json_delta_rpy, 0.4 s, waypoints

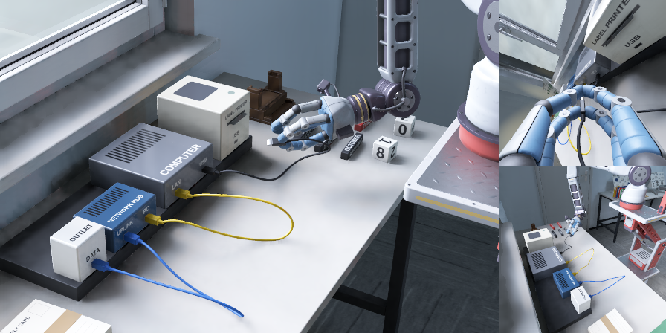R 651 -72 869, 68 70 -22, 18 -45 -87, 0, tips 18 -3 145, 18 5 146, -18 8 145, -18 -9 145. Base. Camera 3 1244 1661, 41 -75 -51, -87 -49 2

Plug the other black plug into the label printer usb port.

{"arm": {"position": {"x": 26.6, "y": -42.4, "z": -25.4}, "rotation": {"roll": 14.7, "pitch": 10.8, "yaw": -21.1}, "thumb": {"thumb_x": 0.2, "thumb_y": 32.4, "thumb_z": -24.5}, "index": {"index_x": 0.0, "index_y": -44.0, "index_z": -38.9}, "middle": {"middle_x": 0.0, "middle_y": -43.7, "middle_z": -34.8}, "ring": {"ring_x": 0.0, "ring_y": 43.6, "ring_z": -34.8}}}
